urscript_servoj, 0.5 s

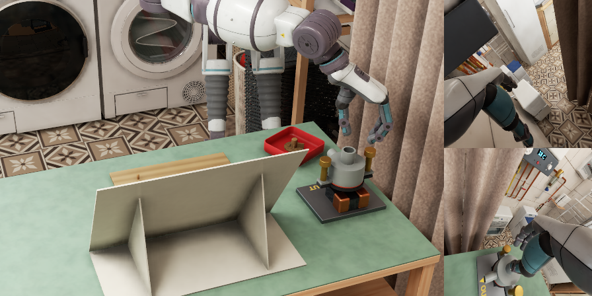R joints 101 15 -84 65 92 -55 -18, 859 124 191, 1 -1 -100, 43 90 0, 36, tips 22 30 153, 34 86 155, 9 86 155. L joints 35 46 37 87 49 -95 -27, 572 775 200, 0 0 -100, -100 0 0, 119, tips 21 13 152, 30 -130 154, 6 -130 154. Torso joints 514. Camera 2231 -368 1035, -84 11 -53, 12 99 2
servoj([1.7563, 0.2606, -1.4690, 1.1317, 1.6095, -0.9568, -0.3223]) # right
rq_move(178) # right
set_thumb([0.022, 0.030, 0.153]) # right
set_index([0.034, 0.086, 0.155]) # right
set_middle([0.009, 0.086, 0.155]) # right
servoj([0.6049, 0.8063, 0.6417, 1.5170, 0.8533, -1.6605, -0.4721]) # left
rq_move(0) # left
set_thumb([0.021, 0.013, 0.152]) # left
set_index([0.030, -0.130, 0.154]) # left
set_middle([0.006, -0.130, 0.154]) # left
set_torso([0.514])

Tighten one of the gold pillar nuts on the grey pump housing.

servoj([1.7362, 0.0498, -1.3419, 0.7309, 1.8855, -1.2989, -1.1313]) # right
servoj([0.6051, 0.8062, 0.6434, 1.5205, 0.8544, -1.6624, -0.4704]) # left
